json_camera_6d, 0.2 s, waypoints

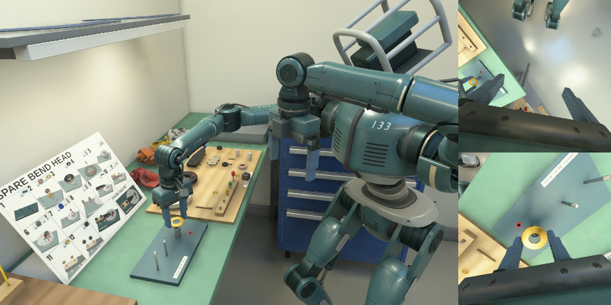R -159 200 954, 3 90 42, -70 32 -63, 47. L 139 26 713, 4 90 43, 52 35 -78, 110. Base. Camera 662, -4 -90 -43
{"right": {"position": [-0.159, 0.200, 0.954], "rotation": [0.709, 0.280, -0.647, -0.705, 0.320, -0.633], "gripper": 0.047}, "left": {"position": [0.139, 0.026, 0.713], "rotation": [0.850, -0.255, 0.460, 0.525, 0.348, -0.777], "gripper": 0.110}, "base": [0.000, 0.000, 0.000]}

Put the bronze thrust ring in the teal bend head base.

{"right": {"position": [-0.159, 0.203, 0.955], "rotation": [0.708, 0.281, -0.648, -0.705, 0.320, -0.632], "gripper": 0.037}, "left": {"position": [0.139, 0.026, 0.713], "rotation": [0.850, -0.255, 0.460, 0.525, 0.348, -0.777], "gripper": 0.110}, "base": [0.000, 0.000, 0.000]}
